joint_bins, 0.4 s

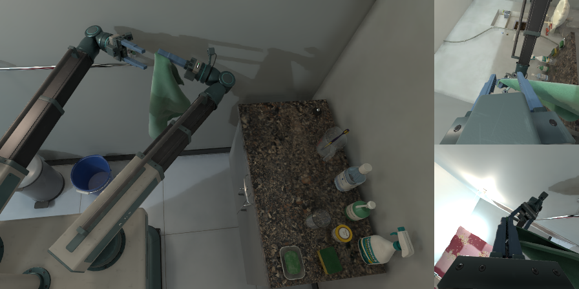R joints 41 125 124 107 -109 165, 626 -387 1364, 36 89 28, 42 12 -90, 3. L joints -23 199 193 102 -108 -161, 623 -319 1343, -65 -73 19, -33 4 -94, 48. Torso joints 809. Camera -75 -442 2075, 43 -12 -90, -11 -99 7

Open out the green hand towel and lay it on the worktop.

135 129 129 137 134 115 1 129 128 128 125 129 133 153 127
